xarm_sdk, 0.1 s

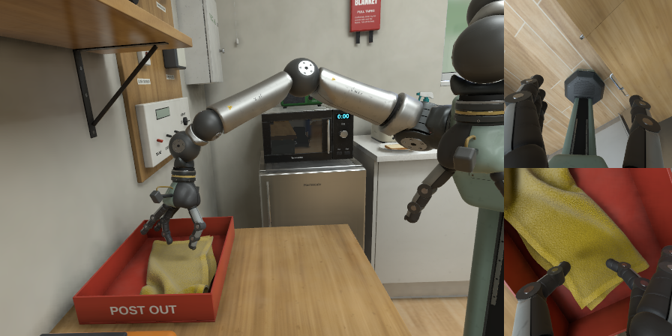R 646 -570 54, 24 8 -97, 35 -94 1, 54, tips 0 -36 145, 23 102 129, 0 36 147, -23 102 129. L 485 -15 201, 0 0 -100, 0 -100 0, 126, tips 0 76 145, 23 -74 147, 0 -74 147, -23 -74 147. Camera 970 87 414, -64 -73 -26, -74 67 -7
right.set_servo_cartesian([646.0, -570.5, 53.8, 179.6, -14.4, 20.5])
right.set_gripper_position(366)
right.move_thumb(0.0, -36.5, 144.6)
right.move_index(23.0, 102.5, 129.2)
right.move_middle(0.0, 35.5, 146.8)
right.move_ring(-23.0, 102.3, 129.5)
left.set_servo_cartesian([484.7, -15.0, 201.5, -179.9, 0.1, 0.0])
left.set_gripper_position(850)
left.move_thumb(0.0, 75.7, 144.9)
left.move_index(23.0, -74.0, 146.6)
left.move_middle(0.0, -74.0, 146.6)
left.move_ring(-23.0, -74.0, 146.6)

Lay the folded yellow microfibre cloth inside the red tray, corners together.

right.set_servo_cartesian([646.6, -570.9, 54.2, 179.7, -14.3, 20.5])
right.set_gripper_position(368)
right.move_thumb(0.0, -36.3, 144.4)
right.move_index(23.0, 102.4, 129.3)
right.move_middle(0.0, 35.6, 146.5)
right.move_ring(-23.0, 102.7, 129.3)
left.set_servo_cartesian([485.4, -15.6, 201.2, -179.9, 0.1, 0.0])
